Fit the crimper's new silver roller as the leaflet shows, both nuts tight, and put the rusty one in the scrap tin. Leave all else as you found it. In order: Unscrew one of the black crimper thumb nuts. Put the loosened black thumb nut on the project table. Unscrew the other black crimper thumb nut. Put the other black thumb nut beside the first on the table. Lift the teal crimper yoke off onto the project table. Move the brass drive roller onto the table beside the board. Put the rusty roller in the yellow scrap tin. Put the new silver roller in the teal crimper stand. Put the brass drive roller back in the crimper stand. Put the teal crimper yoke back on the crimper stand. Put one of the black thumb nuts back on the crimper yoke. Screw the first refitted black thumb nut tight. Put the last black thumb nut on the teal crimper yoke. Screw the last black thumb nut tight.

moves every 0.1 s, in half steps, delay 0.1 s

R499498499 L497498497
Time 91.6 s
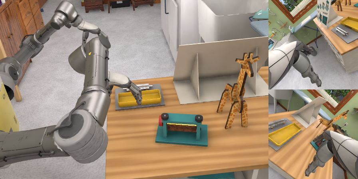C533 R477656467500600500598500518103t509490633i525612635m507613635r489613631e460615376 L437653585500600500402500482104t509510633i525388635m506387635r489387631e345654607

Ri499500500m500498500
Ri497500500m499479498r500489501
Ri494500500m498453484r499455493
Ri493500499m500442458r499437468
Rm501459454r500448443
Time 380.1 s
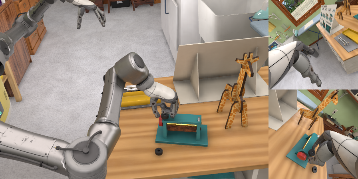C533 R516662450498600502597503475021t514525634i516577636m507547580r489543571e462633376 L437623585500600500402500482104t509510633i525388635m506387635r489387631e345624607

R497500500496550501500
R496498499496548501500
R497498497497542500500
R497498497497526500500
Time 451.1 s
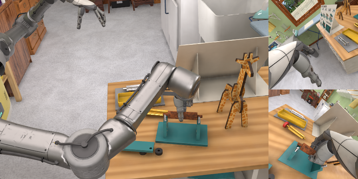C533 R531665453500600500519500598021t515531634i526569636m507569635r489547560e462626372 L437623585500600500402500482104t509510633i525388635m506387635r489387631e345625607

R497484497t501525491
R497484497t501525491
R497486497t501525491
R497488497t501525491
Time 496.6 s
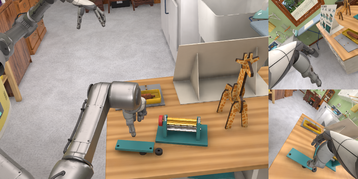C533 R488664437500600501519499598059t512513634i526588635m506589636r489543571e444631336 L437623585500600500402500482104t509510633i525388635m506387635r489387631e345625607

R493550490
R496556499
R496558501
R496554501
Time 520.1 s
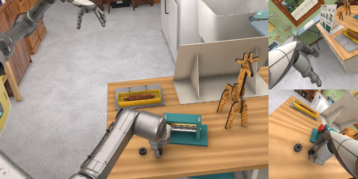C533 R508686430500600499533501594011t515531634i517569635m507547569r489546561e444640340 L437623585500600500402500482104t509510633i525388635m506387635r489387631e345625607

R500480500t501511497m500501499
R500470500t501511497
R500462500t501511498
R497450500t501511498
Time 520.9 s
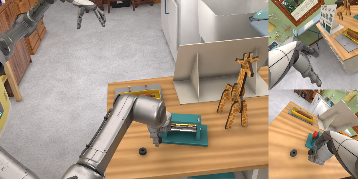C533 R509669431500600499533500594011t515531634i517569635m507548568r489546560e447632340 L437623585500600500402500482104t509510633i525388635m506387635r489387631e345625607

R499440499
R503444503
R510452504
R523460508
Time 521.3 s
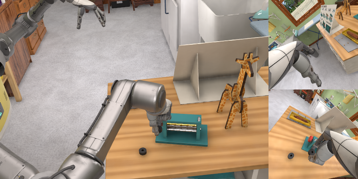C533 R509657431500600499533500594011t515531634i517569635m507548568r489546560e449625342 L437623585500600500402500482104t509510633i525388635m506387635r489387631e345625607

R533470513
R540480517
R545488520
R549494521
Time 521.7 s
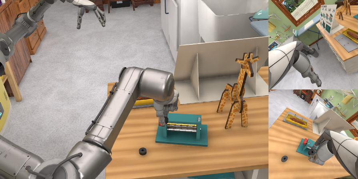C533 R517652434499600499533501594011t515531634i517569635m507548568r489546560e454623349 L437623585500600500402500482104t509510633i525388635m506387635r489387631e345625607

R551496520
R552498518
R552498518
R555498518
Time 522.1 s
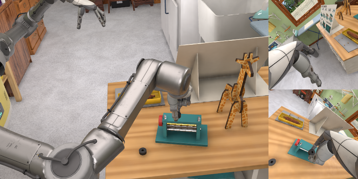C533 R528652439499600499533501594011t515531634i517569635m507548568r489546560e459622360 L437623585500600500402500482104t509510633i525388635m506387635r489387631e345625607

R558498518
R557498517
R551498514
R538506510
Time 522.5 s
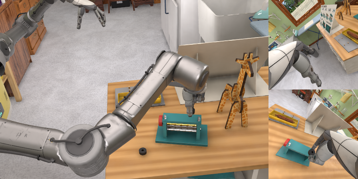C533 R541652443499600500533501594011t515531634i517569635m507548568r489546560e464619374 L437623585500600500402500482104t509510633i525388635m506387635r489387631e345625607

R524514507
R511520503
R503518500
R497512497
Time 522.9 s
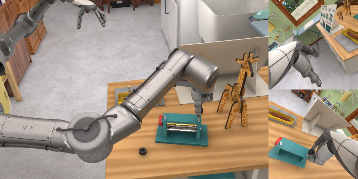C533 R546655445499600499533501594011t515531634i517569635m507548568r489546560e465620379 L437623585500600500402500482104t509510633i525388635m506387635r489387631e345625607

hold
hold
hold
hold
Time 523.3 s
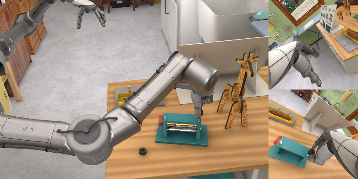C533 R546656445500600499533501594011t515531634i517569635m507548568r489546560e464620378 L437623585500600500402500482104t509510633i525388635m506387635r489387631e345625607

R497500497
R496502496
R496506496
R496506496
R497506497
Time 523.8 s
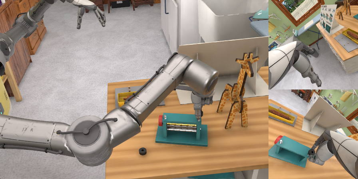C533 R545657445500600499533501594011t515531634i517569635m507548568r489546560e464621378 L437623585500600500402500482104t509510633i525388635m506387635r489387631e345625607

R499504499
R497504500
R497502500
R497502497
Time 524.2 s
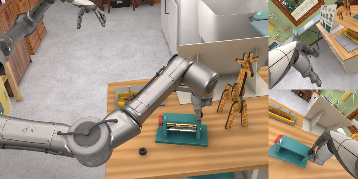C533 R545659445500600499533501594011t515531634i517569635m507548568r489546560e464622378 L437623585500600500402500482104t509510633i525388635m506387635r489387631e345625607

R497502497
R497502497
R497504497
R499504496
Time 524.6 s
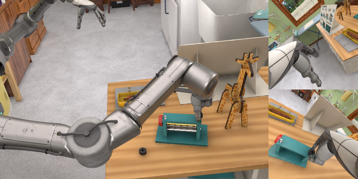C533 R545659445500600499533501594011t515531634i517569635m507548568r489546560e464622378 L437623585500600500402500482104t509510633i525388635m506387635r489387631e345625607

R499504496
R497504497
hold
R497502497
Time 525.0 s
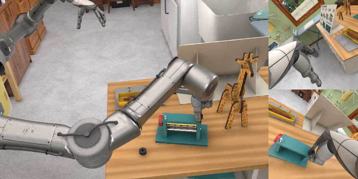C533 R545660445500600499533501594011t515531634i517569635m507548568r489546560e464623378 L437623585500600500402500482104t509510633i525388635m506387635r489387631e345625607

R497502497
R496504496
hold
R497502497
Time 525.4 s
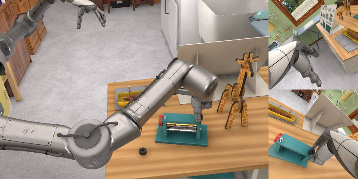C533 R545661445500600499533501594011t515531633i517570636m507548568r489546560e464623378 L437623585500600500402500482104t509510633i525388635m506387635r489387631e345625607

hold
hold
R497500497
hold
hold
Rt501510498
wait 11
R497500497500508500500
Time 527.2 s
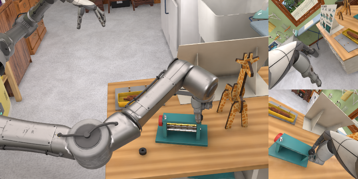C533 R546662445500600499533501594011t515531634i517570635m507548568r489546560e464624378 L437623585500600500402500482104t509510633i525388635m506387635r489387631e345625607

R497500497500520500500
R497500497500528500500
R497500497501532499500
R497500497501532499500
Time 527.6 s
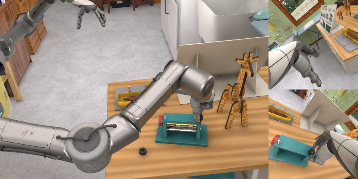C533 R546662445500600499547501588011t515531634i517570635m507548568r489546560e463625374 L437623585500600500402500482104t509510633i525388635m506387635r489387631e345625607

R496500499500532500500
R496500499500532500500
R497500497500532500500
R497500497500532500500
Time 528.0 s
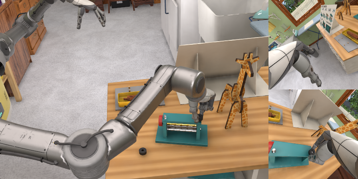C533 R546662445500600499566501575011t515532634i517570636m507548568r489546560e462627371 L437623585500600500402500482104t509510633i525388635m506387635r489387631e345625607

R497500497501532499500
R496500499501532499500
R497500497500532500500
R497500500500532500500
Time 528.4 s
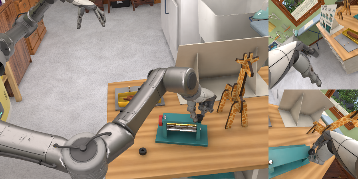C533 R545662445500600500582500558011t515532634i517570636m507548568r489546560e462628370 L437623585500600500402500482104t509510633i525388635m506387635r489387631e345625607

R496500499500532500500
R496500499499532499500
R499500499499532499500
R499498499500532500500t500509498
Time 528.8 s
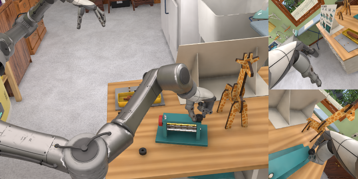C533 R545662445500600500593500537011t516532634i517570636m507548568r489546560e462630372 L437623585500600500402500482104t509510633i525388635m506387635r489387631e345625607

R496498499500532500500
R496500499500524500500
R499500499500512500500
hold
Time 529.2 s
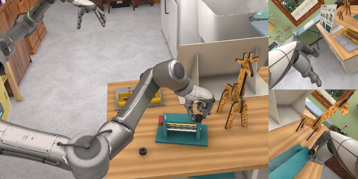C533 R545662445500600500598500519011t515532634i517570636m507548568r489546560e462630374 L437623585500600500402500482104t509510633i525388635m506387635r489387631e345625607

hold
hold
R496500499500516500500
R496500499500544500500
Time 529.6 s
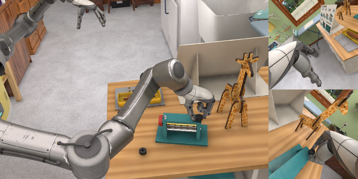C533 R545662445500600500599500514011t515532634i517570636m507548568r489546560e462630375 L437623585500600500402500482104t509510633i525388635m506387635r489387631e345625607

R497500497500566500500
R499500499499574499500
R497500500499576499500
R496498499499576499500
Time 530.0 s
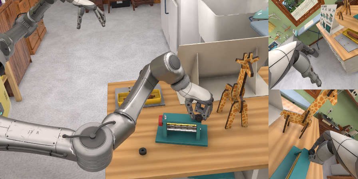C533 R545662445500600500593500464011t515532634i517570635m507548568r489546560e464631387 L437623585500600500402500482104t509510633i525388635m506387635r489387631e345625607

R497500497500572500500
R499500499500564500500
R496498499497560500500t501510497
R496498499497558500500
